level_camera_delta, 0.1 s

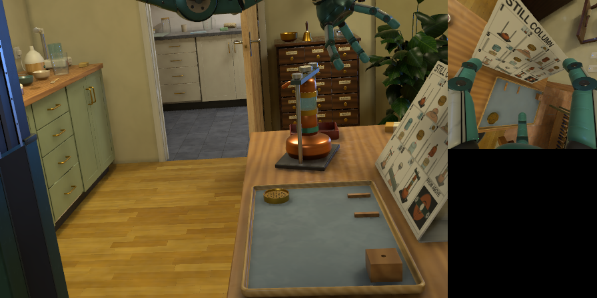R 312 166 1193, 49 76 -43, -20 -38 -90, 148, tips 0 -84 153, 73 42 153, -73 42 153. Base. Camera 484, -3 30 95, 100 9 0

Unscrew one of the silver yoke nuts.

R490504518515511503500i500500500
